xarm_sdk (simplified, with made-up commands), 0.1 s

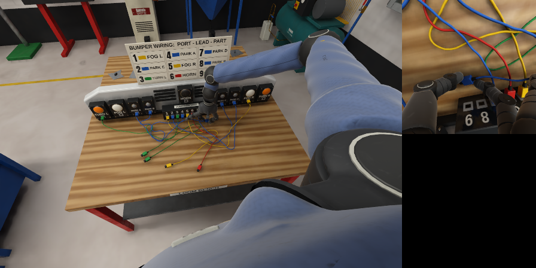R 762 -463 885, 12 -2 -99, 60 80 6, 76, tips 0 -24 176, 15 127 155, -15 22 178. Base. Head -30 53. Camera 122 -47 1752, 52 -30 -80, -51 -86 0
arm.set_servo_cartesian([761.6, -462.7, 885.0, 176.7, 6.5, 142.8])
arm.set_gripper_position(424)
arm.move_thumb(0.0, -24.0, 176.4)
arm.move_index(15.2, 126.6, 154.9)
arm.move_middle(-15.2, 22.4, 178.5)
base.move(0.0, 0.0, 0.0)
head.move(-30.5, 52.6)

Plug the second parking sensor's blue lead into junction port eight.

arm.set_servo_cartesian([761.8, -462.6, 885.2, 173.9, 4.5, 139.6])
arm.move_index(15.2, 126.3, 155.2)
arm.move_middle(-15.2, 22.7, 178.6)
